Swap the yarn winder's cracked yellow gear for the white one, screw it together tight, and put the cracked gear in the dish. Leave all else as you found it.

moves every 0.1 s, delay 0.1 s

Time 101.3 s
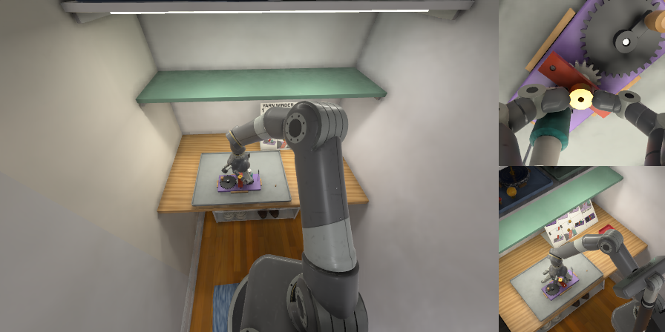C549 R487681386500600500433499575021t500476657i530610669m500520659r470616664e533552322

R500500500500505500500r500492505
R500500500500512500500i500499500r500492505
R500500500500527500500t500505498r500492505
R500500500499543500500m500495498r500492505
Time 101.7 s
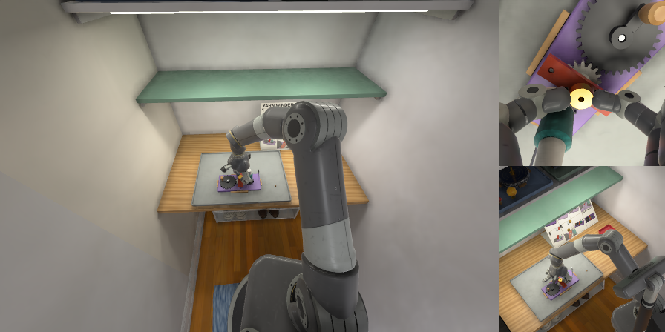C549 R487681386499600500444499583021t500476657i530603673m500520659r470606671e533552321

R500500500499552500500t500504499e488498496
R500500500500554500500m500496499
R500500500500554499500t500503499r500499500
R499500500500553499500i500506497m500497499r500501499
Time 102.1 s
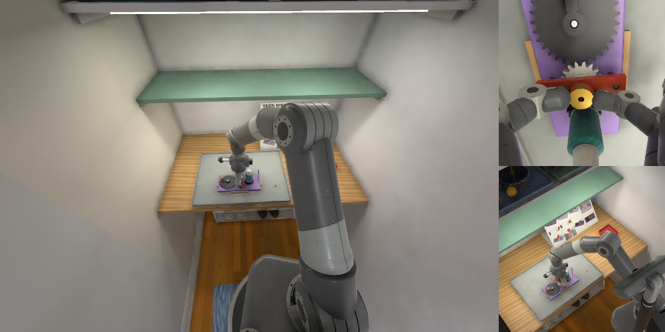C549 R487681386500600500520500598021t500476658i530602674m500520659r470599675e527551319

R499500501500540500500t500501499i500503498m500498499r500501499
R500500501500522500500t500499500i500499500m500500499r500501500
R500500501500504500500t500498500i500496502m500501500
R500500501500491500500t500497500i500499501m500503500
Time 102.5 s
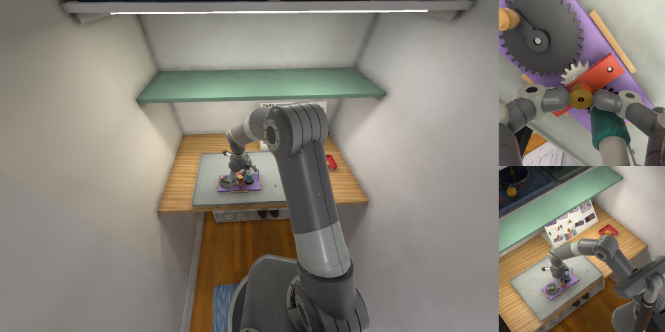C549 R487681386500600500564500577023t500475658i530603673m500521659r470601674e521550317

R500500500500474500500t500496500m500504500
R501501499500456500500i500504498m500504500r500504498
R501501499500447500500i500506496r500508495
R500500500500446500500t500504500i500516488m500499501r500522484
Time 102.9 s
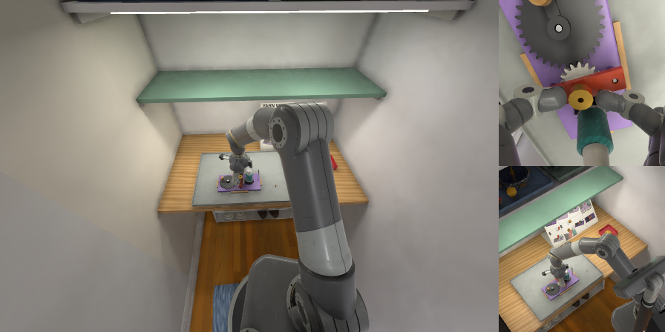C549 R487681386500600500510500599031t500471658i530605672m500525659r470604673e526551319

R500499500500446500500t500503500i500519485m500499500r500521484
R501499500500446500500t500505499i500515488m500496499r500512491
R501500500500459500500t500503500i500511490m500496500r500507494
R500501500500479500500t500501500i500506494m500498500r500502499
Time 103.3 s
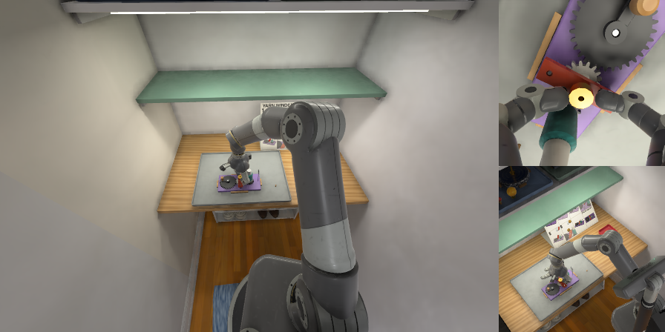C549 R487681386500600500443500582025t500475657i530618663m500523659r470622659e531552321

R499500500500497500500t500502499i500502498m500496498r500496503
R499500500499509500500t500504497i500498502m500493496r500493506e501502501
R499500501499526500500t500504498i500495504r500490508
R500500501500544500500t500506498i500494504m500493498r500493505
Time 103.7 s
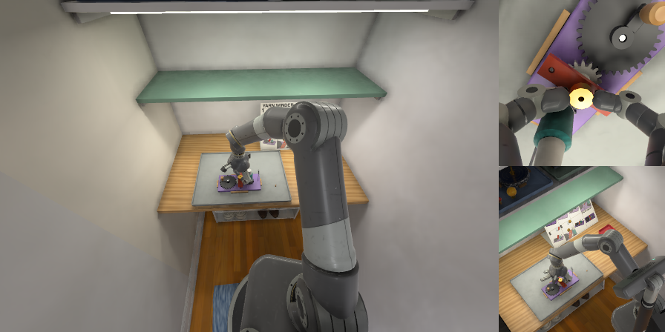C549 R487681386500600499451501587021t500476657i530616665m500520658r470615666e532552321

R499499500501552500500i500494504r500495503
R499500500500554500500i500494504r500498501
R499500501500555500500t500506498i500493505m500493498r500501499
R499500501500554500500t500505498m500494498r500504497
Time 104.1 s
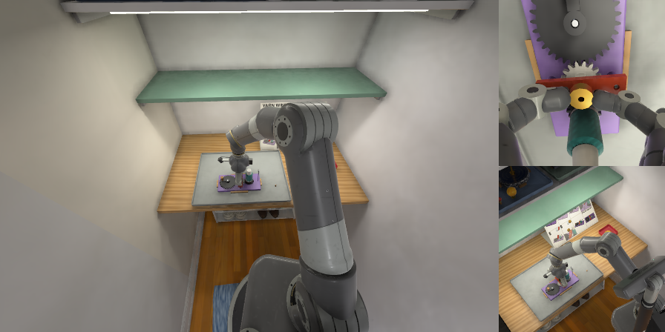C549 R487681386500600499519501598020t500476657i530609669m500520659r470604673e527551319

R499500501500541500500t500502499i500499500m500497499r500503498
R500500501500522500500t500499500i500504497m500501500r500502499
R499500501501504500500t500498500i500502498m500502500
R499500500500492500500t500497500i500506496m500503500
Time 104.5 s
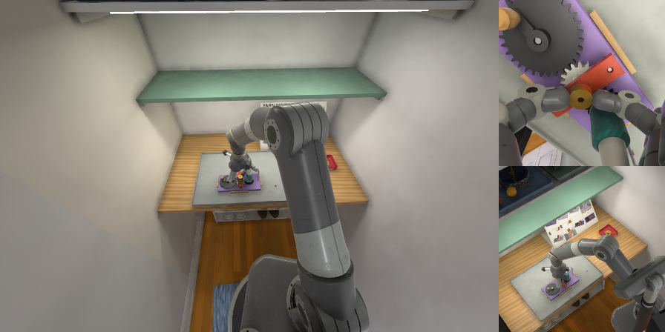C549 R487681386500600500564500577022t500475657i530604673m500521659r470603673e522550317

R500500500500474500500t500496500m500504500
R501500500500457500500i500507495r500502499
R501500500500448500500i500506496m500503500r500508494
R500500500500446500500t500503501i500519485m500499501r500518486
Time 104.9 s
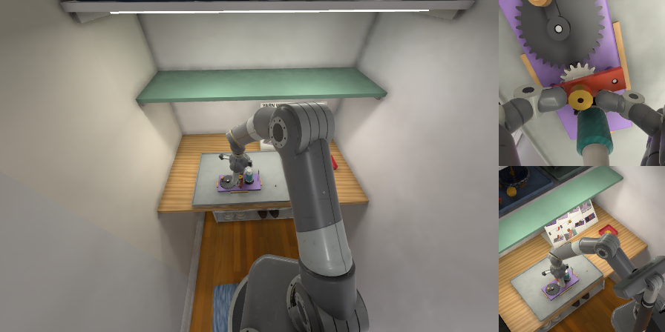C549 R487681386500600500521500598030t500472657i530606672m500525659r470606672e525551318

R500500500500446500500t500503500m500499500r500518486
R500500500500446500500t500505499i500513490m500496499r500514489
R500500500500460500500t500503500i500508493m500496500r500509492e514504507
R501500500500479500500t500501500i500504496m500498500r500504496
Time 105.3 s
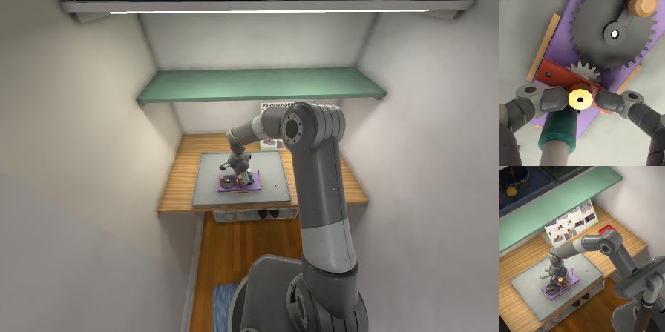C549 R487681386500600500440500580025t500475658i530622659m500522659r470621661e533552322

R501500500500496500500t500503499i500499501m500496499r500500499
R500500500500509500500t500505497i500493506m500493496r500496503
R500500500500526500500r500494505
R500500500500544500500t500506498i500492506m500492497r500495504
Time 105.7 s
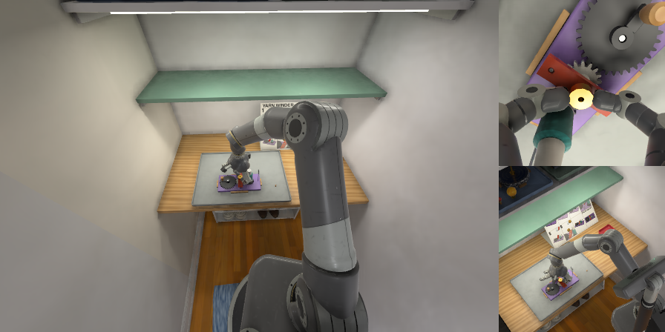C549 R487681386500600500444500583021t500476657i530620661m500521658r470615665e533552322

R500499500500553500500i500492506m500493498r500496503
R500499500500554500500i500492506r500497502
R500499500500554500500i500492505r500497502
R500499500500554500500i500494504m500494498
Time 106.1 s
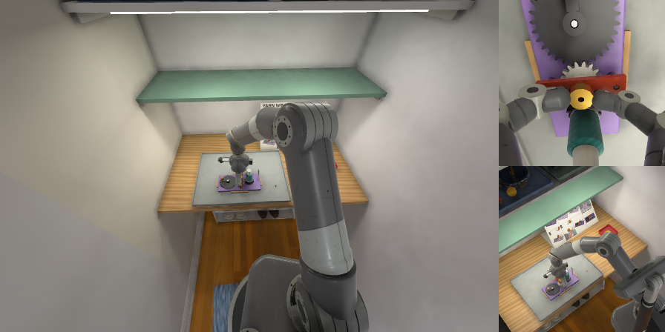C549 R487681386500600500519500598021t500476657i530611668m500520659r470610669e527551319

R499500501500540500500t500502499i500500499m500497499r500501500
R499500501500521500500t500499500i500506496m500500499r500502499
R500500501500504500500t500498500m500502500
R500500501500491500500t500497500m500503500
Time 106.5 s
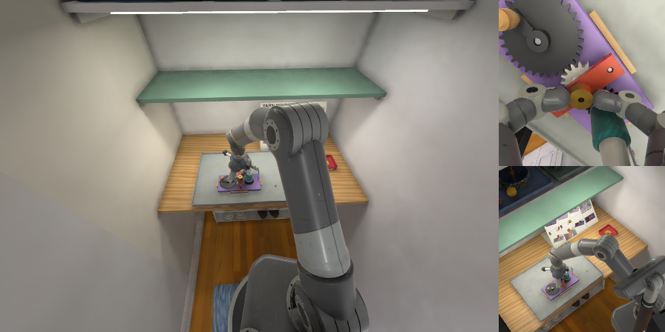C549 R487681386500600500564500577023t500475658i530610668m500521659r470610669e522550317

R500500500500473500500t500496500m500504500
R501500500500456500500
R501500499500448500500i500502499r500503498
R500500499500446500500t500504500i500512490m500499501r500514489
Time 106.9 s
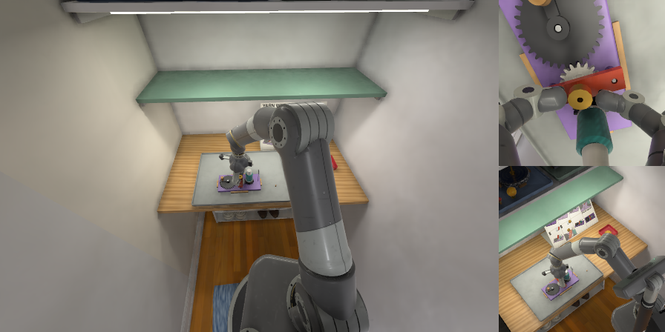C549 R487681386500600500521500598030t500472658i530613667m500525659r470611669e525551318

R500500500500446500500t500503500i500511491m500499500
R500500500500446500500t500505499i500506495m500496499r500508493e518506509
R500500500500460500500t500503500i500504497m500497500r500505495
R501500500500479500500t500501499i500501499m500497499r500503497
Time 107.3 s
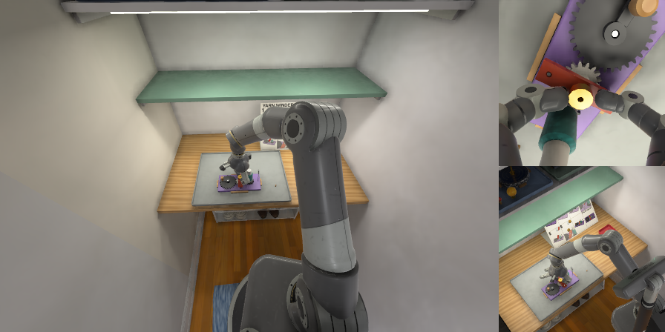C549 R487681386499600500444500583025t500475657i530623659m500523659r470621661e532552321

R500500500500496500500t500503499i500497502m500495499r500500499
R500500500500509500500t500504498i500492506m500493497r500496503
R500500500499526500500i500491507r500494505
R500500500499543500500t500506498i500494505m500492497r500495504
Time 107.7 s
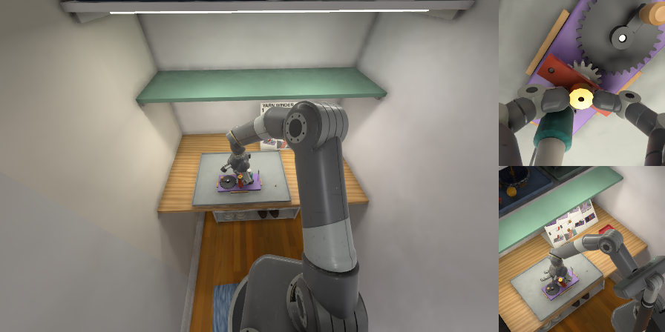C549 R487681386500600500444500583022t500476657i530614666m500521659r470614666e533552321

R499500500500553500500i500497502r500496502
R499500500500555500500t500506498r500497502
R499500500500554500500i500499501r500498501
R499500500500553499500t500505498i500497502m500494498r500495503
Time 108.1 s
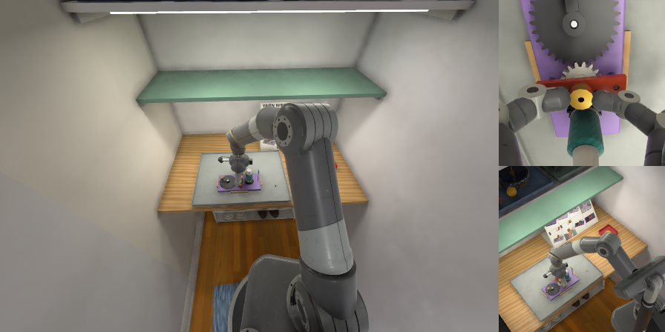C549 R487681386500600500520500598020t500476657i530609669m500520659r470609669e527551319

R499500500500540499500t500502499i500499501m500497499r500498501
R500500501500522500500t500499500i500501500m500500499r500501499
R500500501501504500500t500498500m500501500
R500500500500491500500t500497500m500503500
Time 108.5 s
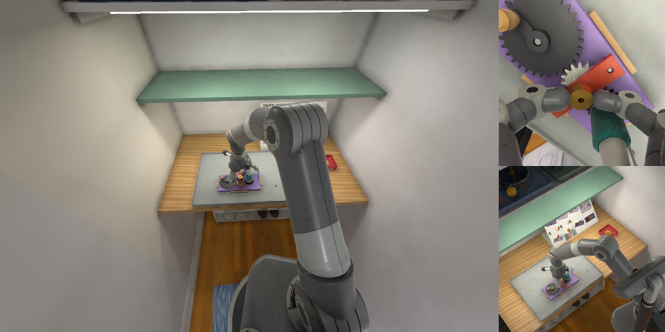C549 R487681386500600500564500577022t500475658i530609670m500521659r470607670e522550317

R500500499500474500500t500496500m500504500
R501500500500456500500
R501500500500447500500t500498500i500504497m500503500r500503498
R501500500500446500500t500504500i500513489m500500501r500516488e519503509
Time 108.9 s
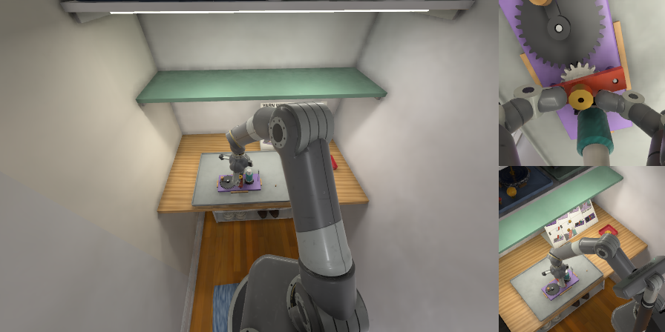C549 R487681386500600500520500598029t500472657i530608670m500525659r470609669e525551318

R500500500500446500500t500503500i500516487
R500499501500447500500t500504499i500513490m500496499r500508494
R500500500500460500500t500503500i500510491m500496500r500504496
R500500500500478500500t500501500i500505495m500498499r500501499
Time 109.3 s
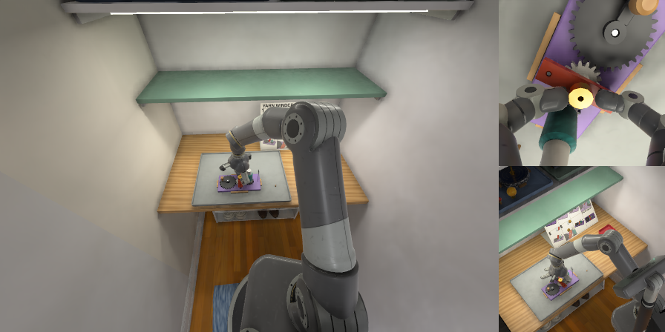C549 R487681386500600500444500583026t500474657i530620661m500523659r470623659e532552321

R500500500499491500500t500503499i500499500m500496498r500498501
Rt500505498i500492506m500493497r500494504
Rr500492506
Rt500506498i500492506m500493498r500494505
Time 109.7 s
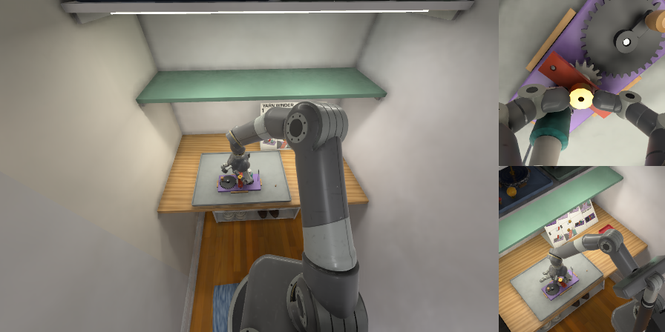C549 R487681386500600499433500575021t500476657i530618662m500520658r470615665e534553322

Ri500492505m500493498r500497502
R500499500500505500500t500507497i500492505m500491496
R500500500500512500500i500492505m500491497r500499501
R500500500500526500500t500506498i500493504m500492497r500496502
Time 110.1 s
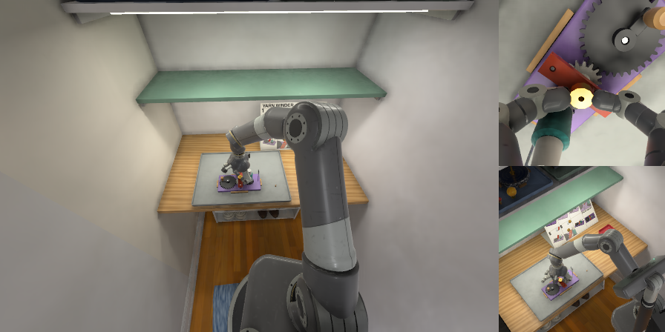C549 R487681386500600500438500578020t500477657i530609668m500520659r470609669e534553322

R500499500500543500500t500505498i500493504m500494498
R500500500500552500500i500493504m500495498
R500500500500554500500t500503499m500496499r500495503
R500500500500554500500i500495503m500497499
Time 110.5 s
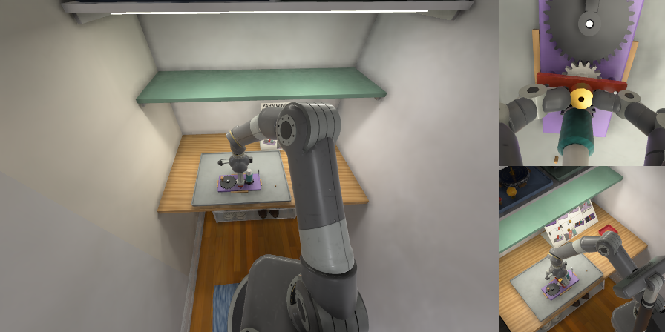C549 R487681386500600500498500600021t500477657i530601673m500520659r470605672e529551320

R500501501500554500500t500502499i500499501m500498499r500497501
R500501501500541500500t500501500i500501500m500499500r500501499
R500500501500521499500t500500499i500502499m500500499r500503498
R500500500500504499500t500499500m500502500
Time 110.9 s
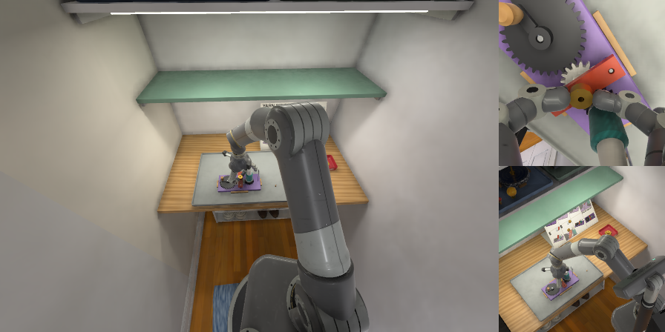C549 R487681386500600500562500578022t500476658i530600674m500521659r470602673e522550317

R500501500500491500500t500497500m500503500r500502499
R500501500500473500500t500496500m500504500
R500500500500456500500t500496500e517503507
R500500499500448500500i500503498r500503498
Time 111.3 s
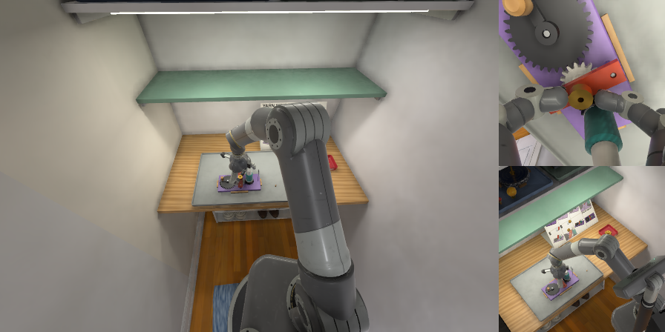C549 R487681386500600500531500595029t500472658i530600673m500525659r470604672e525551318

R501500500500446500500t500503500i500525483m500499501r500520485
R500500500500446500500t500503500i500524484m500499500
R500500500500446500500t500507498i500514490m500493497r500512492
R501500500499459500500t500503500i500506495m500496500r500506495
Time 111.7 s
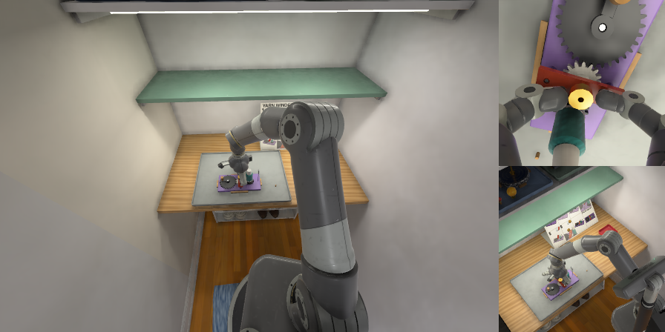C549 R487681386500600501450499587026t500475657i530622659m500523659r470622659e532552321

R501500500499479500500t500504498i500499501m500492497r500499501
R500500500500497500500t500509496i500494505m500486493r500494505
R500500500500509500500t500513493m500480489r500492506
R500500500500526500500t500511494i500492506m500483491r500492506
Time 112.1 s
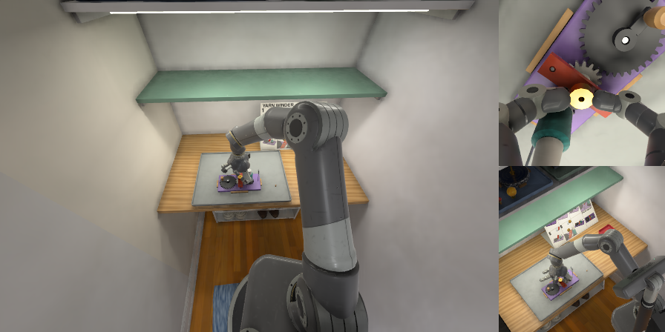C549 R487681386500600500438500578020t500477657i530620662m500520658r470620661e534553322

R500499500500544500500t500511496i500492506m500483493r500492506
R500499500500552500500t500509496i500492506m500486494r500492505
R500499500500554500500t500508497i500492505m500488495r500492505
R500500500500554500500t500506497i500493504m500491496r500492505
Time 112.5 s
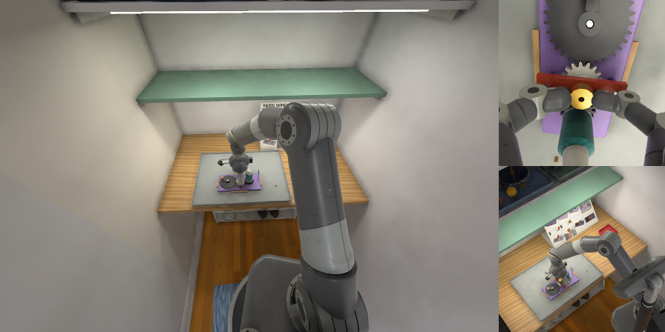C549 R487681386500600500499500600019t500477657i530610668m500520658r470610668e529551320

R500500500500554500500t500504499m500493498r500493504
R500500500500541500500t500502499i500501500m500497499r500499501
R500500500500521500500t500500499i500504498m500499500r500504497
R500500500500504500500t500499500m500501500
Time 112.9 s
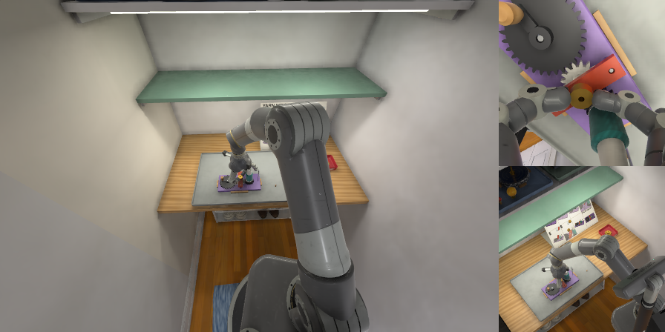C549 R487681386500600500564500577021t500476657i530608670m500521659r470605671e522550317

R500500500500491500500t500497500m500502500
R500500500500473500500t500496500m500504499
R500501500500456500500r500501500
R500501500500448500500e518503509
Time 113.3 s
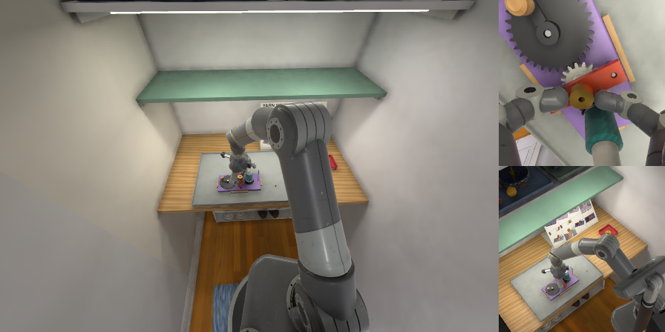C549 R487681386500600500531500595028t500473657i530609669m500524659r470609669e525551318

R500500500500446500500t500503501i500515488m500500502r500516488
R500499500500446500500t500505501i500516487m500497502
R500500500500446500500i500513489r500513490
R500500500500460500500t500503499i500505496m500497499r500504497
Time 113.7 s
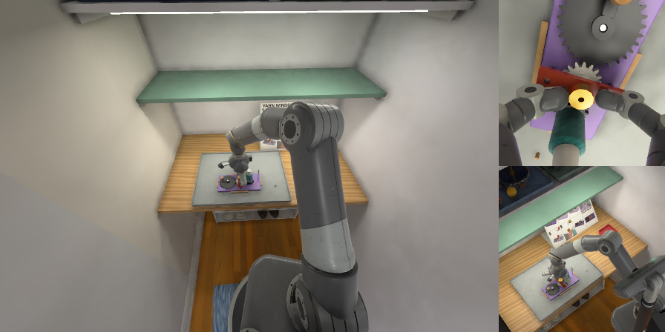C549 R487681386500600500459500591025t500475658i530622660m500524660r470622659e531552321

R501500501500479500500t500506497i500496504m500491495r500496504
R500500501500496500500t500510495i500493506m500485492r500493506
R500499501500509500500i500492506m500487493r500493506
R500499500500527500500i500492506m500488495r500492506
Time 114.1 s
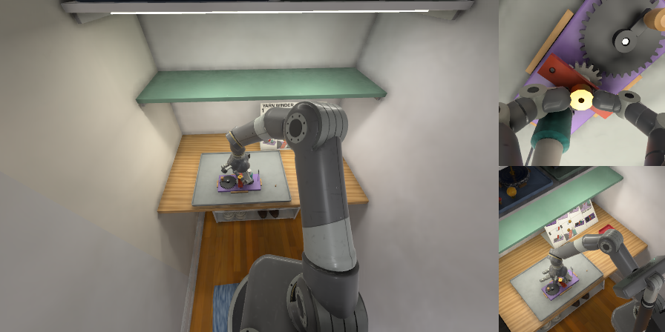C549 R487682386500600500437500578020t500477657i530619662m500520658r470619662e534553322

R500499500500544500500t500508497i500492506m500490496r500492506
R500499501500552500500t500507497i500492505m500492497r500492506
R500499501500554500500t500505498i500492505m500494498r500492505
R500499501500554500500t500504498i500492505m500496498r500492505
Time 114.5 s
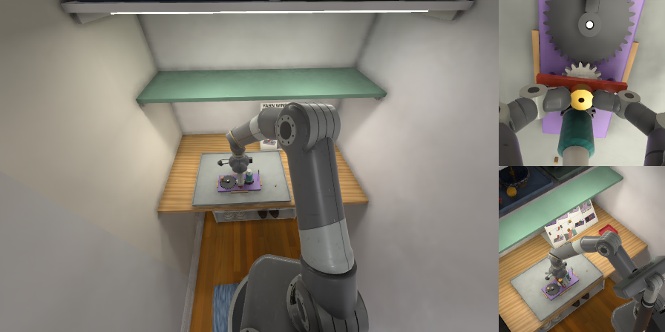C549 R487682386500600500499500600020t500477658i530609669m500520659r470611668e529552320

R500499501500554500500t500503499i500493504m500497499r500496503
R500499501500540500500t500502499i500499501m500499499r500501499
R500500501500521500500t500500499i500504497m500499500r500504497
R500500501500504500500t500499500m500501500
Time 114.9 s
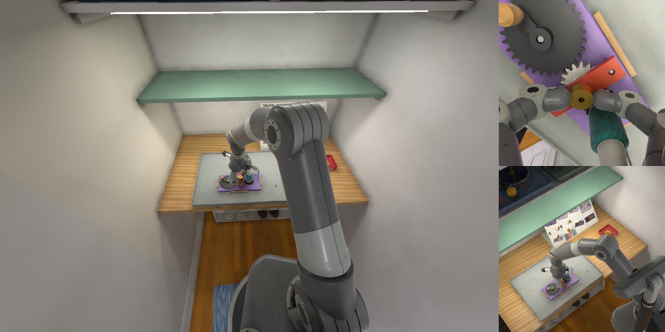C549 R487681386500600500562500578022t500476658i530604672m500521660r470606671e522551317

R500500501500491500500t500497500m500502500r500502498
R500500500500474500500t500496500m500504500r500502498e511502505
R501501500500456500500t500496500
R501500500500447500500i500502499m500503500
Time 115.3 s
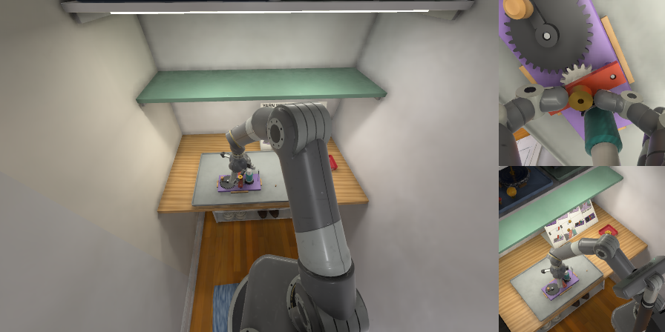C549 R487681386500600500531500595029t500472658i530608669m500524660r470601675e526551319

R500500499500446500500t500504500i500517488m500499500r500522484
R500500499500446500500t500505499i500516488m500497499r500524482
R501500500500447500500t500502500m500499500
R501500500500460500500t500502499m500497499
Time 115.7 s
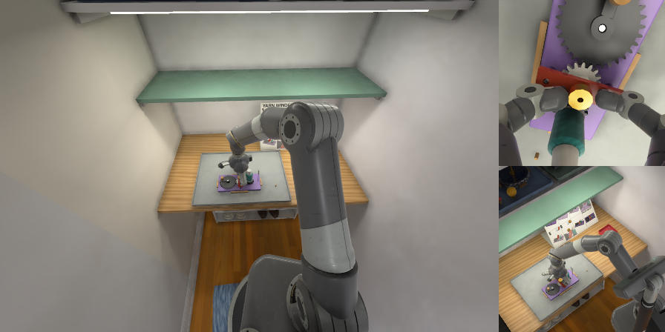C549 R487681386500600500459499591026t500475658i530622659m500523659r470616664e531552321

R500500500499479500500t500507497i500497503m500489495r500504497
R499500500499496500500t500513494i500493506m500481490r500499501
R500500500500509500500t500514493m500480489r500495504
R500499500500526500500i500492506m500482492r500492506
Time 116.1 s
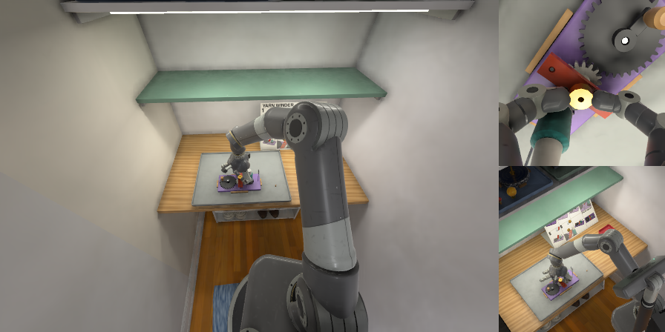C549 R487682386500600500438500578020t500476657i530619662m500520658r470619662e534553322

R500499500500543500500t500511495i500492506m500484493r500492506
R500499500500553500500t500510496i500492505m500486494r500493505
R500500500500555500500t500508496i500492505m500489495r500493505
R500500500500554499500t500506497i500492505m500492497
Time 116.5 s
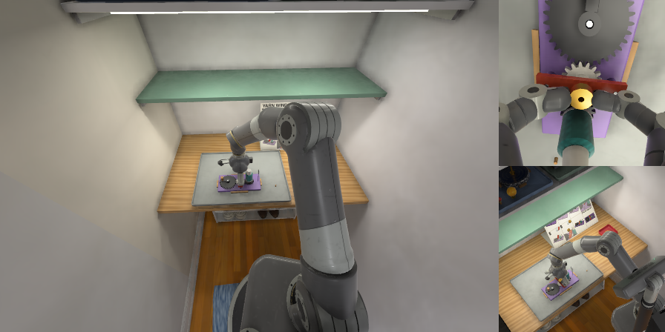C549 R487681386499600500499500600020t500477657i530610668m500520658r470610669e529551320

R500500500500553499500t500504498i500493504m500495498r500497502
R500500500500541500500t500502499i500499501m500497499r500501499e491499496
R500500500500522500500t500499500i500504497m500499500r500503498
R501500500500504500500t500498500m500501500
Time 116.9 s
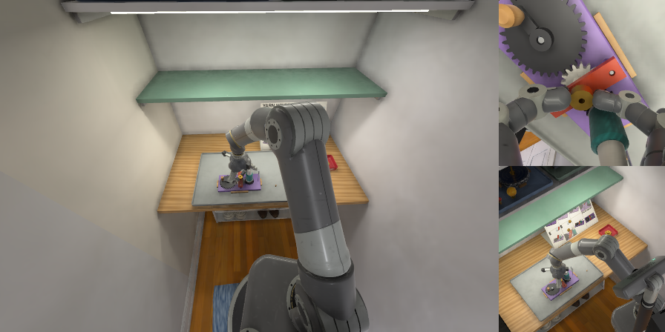C549 R487681386500600500562500579021t500476657i530604672m500521659r470605672e523550317

R501500500500491500500t500497500m500502500
R501500499500474500500t500496500i500502499m500503499
R501500500500457500500m500503499
R500500500500448500500i500503498m500503500r500503498
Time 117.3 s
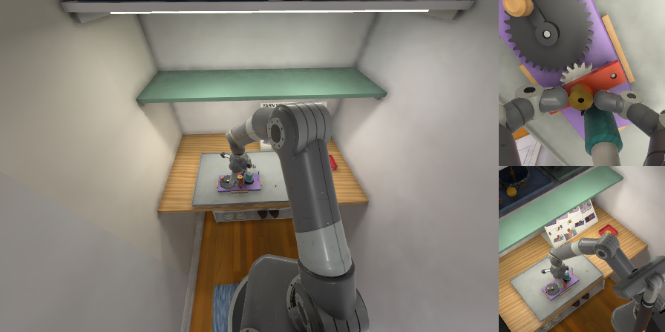C549 R487681386500600500531500595028t500472657i530609668m500523658r470609669e525551318

R500500500500446500500t500503501i500516488m500500502r500514489
R500500500500446500500t500507501m500497502r500515488
R500499500499446500500
R500500500499459500500t500501500m500495500
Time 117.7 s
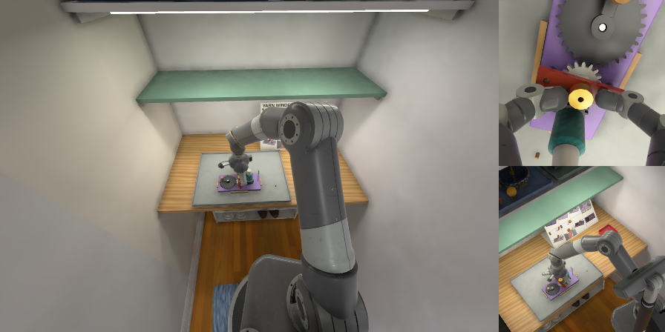C549 R487681386500600500460500591025t500475658i530623658m500523660r470622660e530552321

R500500501500479500500i500501499m500499499
R500500501500492500500t500505496i500496503m500490495r500498501
R500500500t500512493i500493506m500482490r500494505
Rt500511494i500493506m500484492r500492506
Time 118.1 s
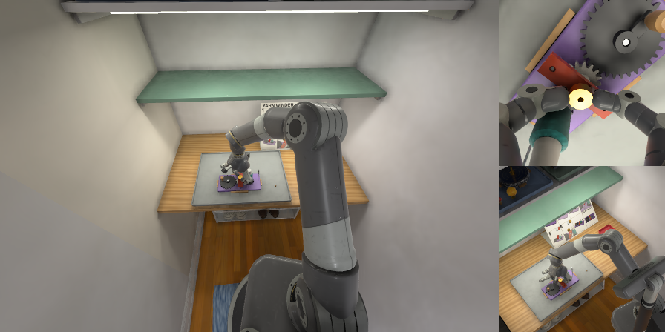C549 R487681386500600500434500575021t500476658i530622659m500520659r470623659e534553322

Rt500508497i500492506m500490496r500492506
Rt500509496i500492506m500488495r500492506
Rt500511495i500492506m500486493r500492505
Rt500509496i500492505m500488495r500492505
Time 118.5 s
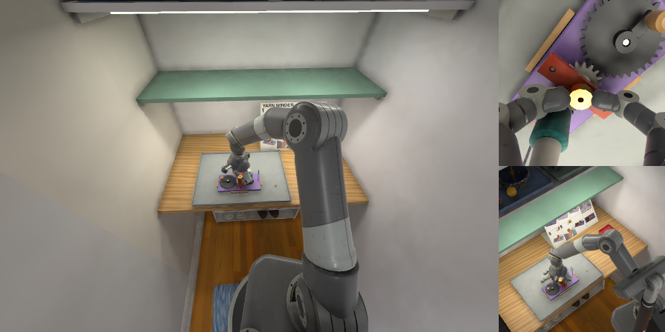C549 R487681386500600500434500575020t500476658i530613666m500519659r470613666e533553322

R501499500t500508496i500492505m500489495r500492505
Rt500509496i500492505m500487494r500492505
Rt500508496i500492505m500489495r500492505
Rt500506497i500492504m500491496r500491504
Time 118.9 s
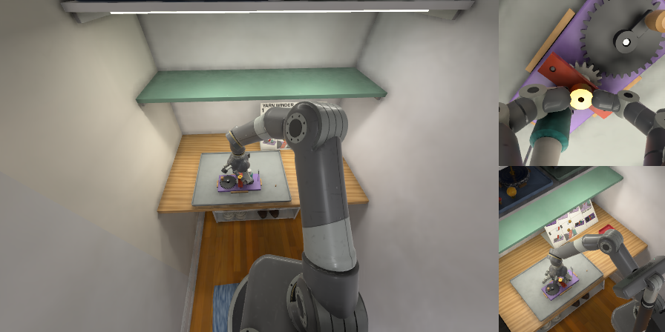C549 R487681386500600500434500575020t500477658i530604672m500519659r470604672e534553322

R500499501t500507497i500496502r500492504
R500499501500502500500t500506497i500498501
R500499501500507500500t500507497i500497501
R500499501500513500500t500508496i500498501m500489495
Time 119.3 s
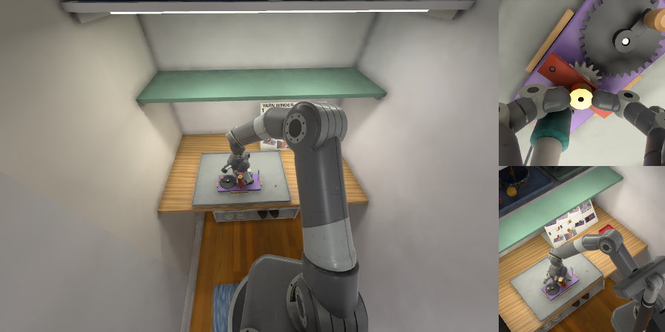C549 R487681386500600500436500577020t500476658i530598675m500520659r470595676e533553322

R500499501500516500500t500510495m500486493
R500499501500516500500t500511494i500498500m500484492
R500499500500516500500t500512494i500498500m500482491
R500499500500516500500t500514493m500481490
